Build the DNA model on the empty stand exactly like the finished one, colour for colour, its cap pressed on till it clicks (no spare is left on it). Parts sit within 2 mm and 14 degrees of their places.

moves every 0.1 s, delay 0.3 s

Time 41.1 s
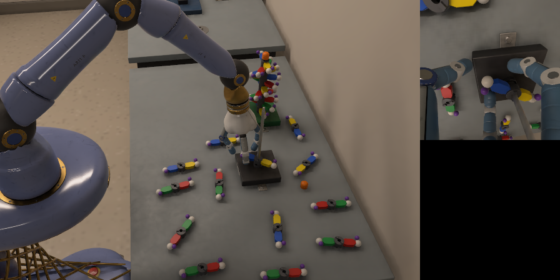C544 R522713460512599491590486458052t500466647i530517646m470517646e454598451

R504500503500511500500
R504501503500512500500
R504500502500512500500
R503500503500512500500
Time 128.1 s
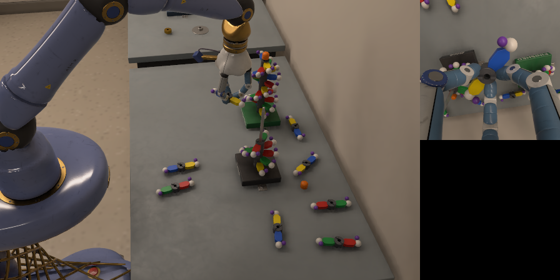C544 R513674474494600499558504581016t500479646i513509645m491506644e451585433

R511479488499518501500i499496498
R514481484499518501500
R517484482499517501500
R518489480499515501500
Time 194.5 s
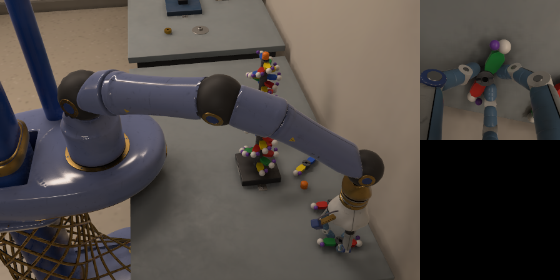C544 R578720391500600497506503600021t500477646i513509645m485509645e504623405

R500498500t500508497m505494497
R500495500t500509497i497496498m505493497
R499492501i496496498
R499491501m506492496
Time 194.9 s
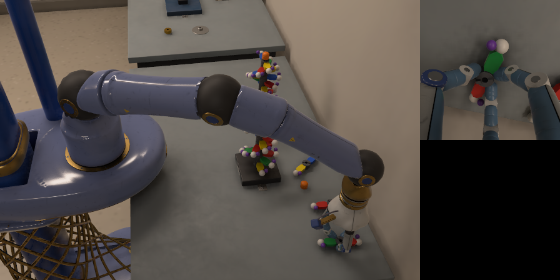C544 R578720391500600497506503600017t500478646i511507644m487509645e504623405

R500491501t500509496
R501492501t500510496
R500493501m506491496
R499494500i496495498
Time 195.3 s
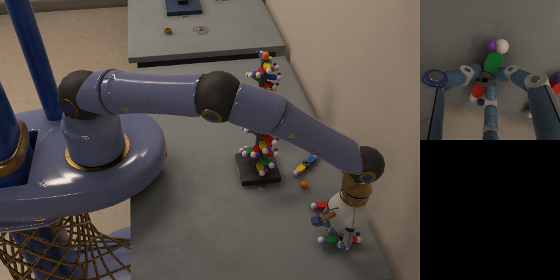C544 R577717391500600497506503600017t500478646i510507644m487509645e504621406

Ri496495497
hold
hold
R500495500500502500500t500511495m507490495
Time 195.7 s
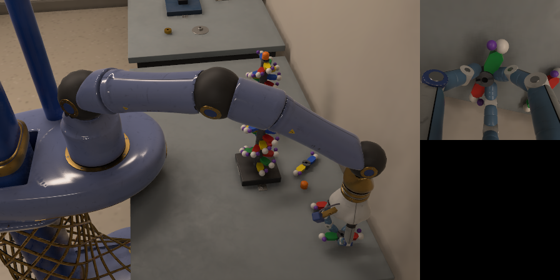C544 R577714391500600497506503600017t500479646i510507644m487509645e503619406

R500490501500504500500
R499485501500506500500i497495498
R499482502500508501500
R498480504500511501500
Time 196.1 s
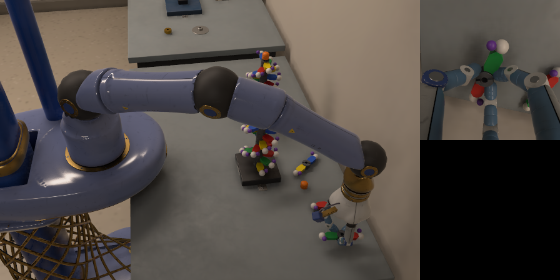C544 R577714391500600497507503600017t500478646i510507644m487509645e503618406

R496478507500514501500
R494476508500516500500
R493475509500517500500
R491475510500517501500m507489495
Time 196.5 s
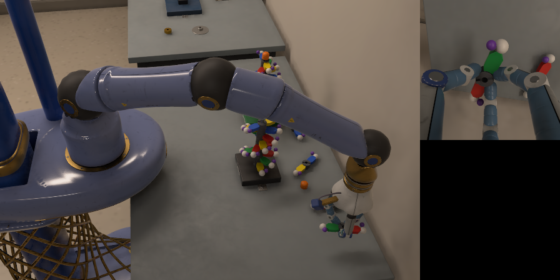C544 R577706392499600497519503598017t500478646i510507644m487508645e502614407

R491476511500517501500
R490477512500518501500
R489478513500518502500
R489479515499517502500
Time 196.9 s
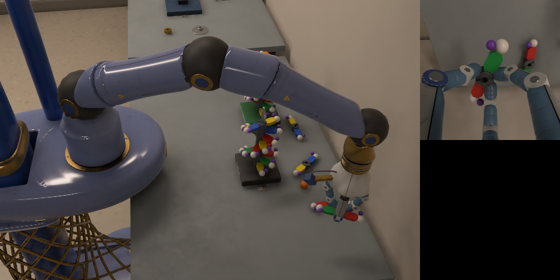C544 R573696396498600497543503590017t500478646i510507644m487508645e498604410

R490480515499518501500
R489481515500518501500
R489482516500517501500t500512495i497496499m506488495
R489483517500517501500
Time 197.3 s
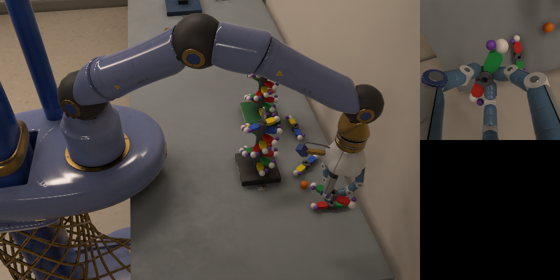C544 R568686402496600497565505576016t500478646i510507644m487508645e494596415

R490483518499518501500
R489483517499518501500
R488484517500517501500
R487484518500517501500
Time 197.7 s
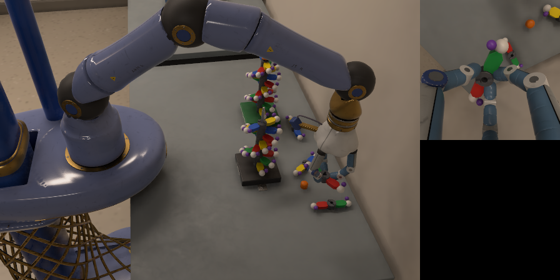C544 R563679409495600498583506556017t500478646i510507645m487508645e490588420

R487484518499518501500
R487485518499518501500i499496498m507489494
R486486517499517501500
R486485517499517501500
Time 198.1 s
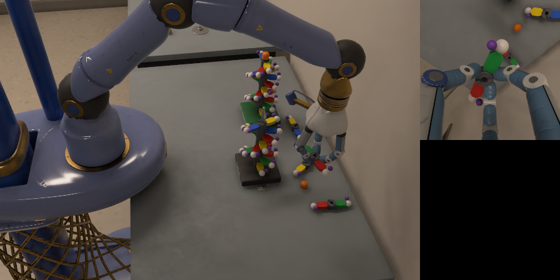C544 R558671417493600498594507532017t500478646i510507645m487508645e485582426

R486484518499518500500
R486486519499518500500
R486487520500517501500
R487488521500517501500
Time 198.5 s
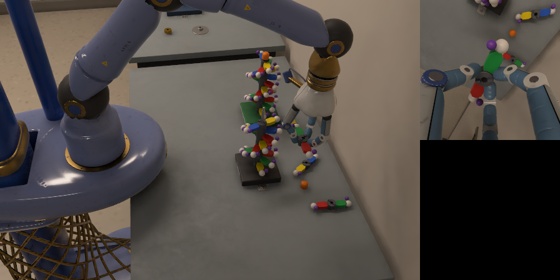C544 R552665425492600498600508506017t500478646i510507644m487508645e479577431

R486490520499517501500
R485493521499515501500
R484496522499514501500
R485499520499513501500t499511495i501497500m505491496
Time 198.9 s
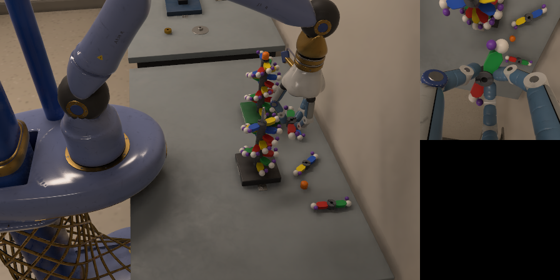C544 R546659434492600500598508479017t500478646i510506644m487508645e473572435

R485500519500511501500t500510496i502498500m504492496
R487501517500509500500t500509496m504493497
R489502515500507500500
R491503513500505500500t500511495
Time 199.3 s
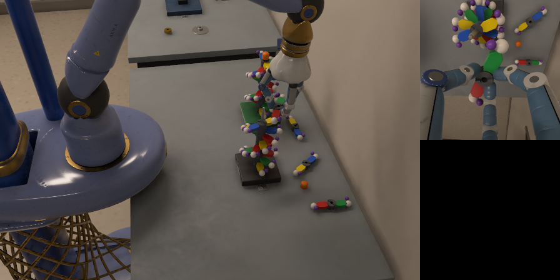C544 R539658443491600499591508459017t500478646i511507645m487508645e468569439

R493504511m503492497
R495505507500501501500
R498505504
hold
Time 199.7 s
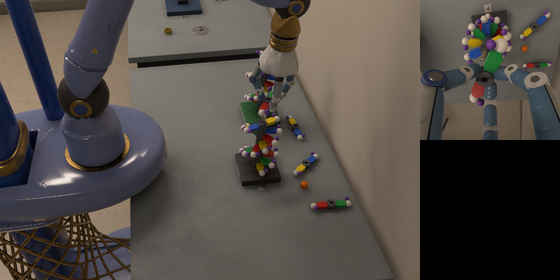C544 R534658450491600500586508449017t500478646i511507645m487509645e464567441

hold
hold
R499502500501500499500
R499504500501501498500
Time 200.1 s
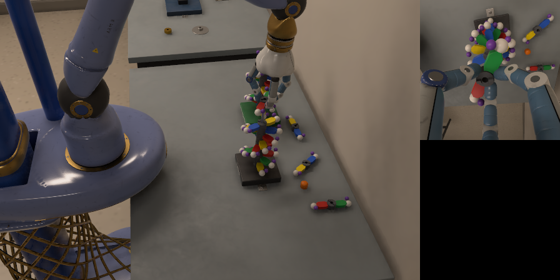C544 R533660453490600500585508448017t500479646i511507645m487509645e464568442

R499504499501501499500
R500505499
R500506500
R500506500
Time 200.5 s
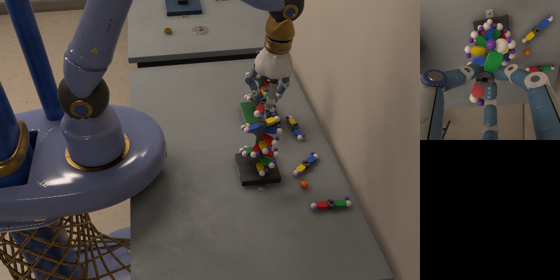C544 R533662453492600501585508447017t500479646i511507645m487509645e464567442

R500506500500500499500
R500505500
hold
R500501500
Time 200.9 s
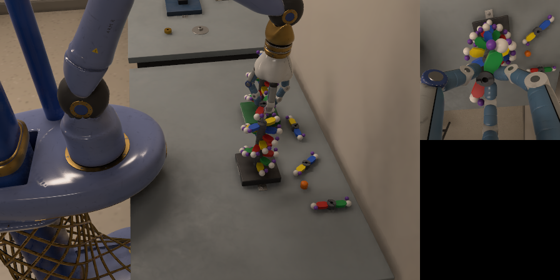C544 R533664453492600502585508447017t500479646i511507645m487509645e464568442

hold
hold
R500500500501500500500
R500501500
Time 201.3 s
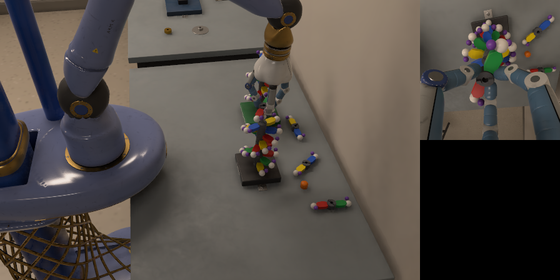C544 R533665453493600502585507447017t500479646i511507645m487509645e465568442

R500502500501500500500
R500502500
R500502499
R500503500t500509496i500498500
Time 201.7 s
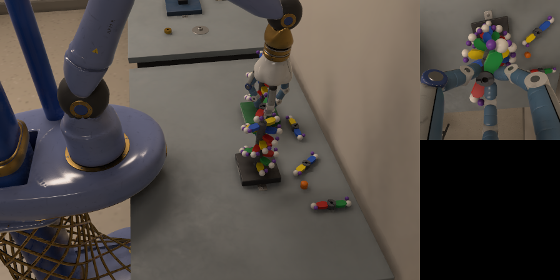C544 R533666453493600503585508447017t500479646i511507645m487509645e465568442

R500503500
R499502500
hold
hold
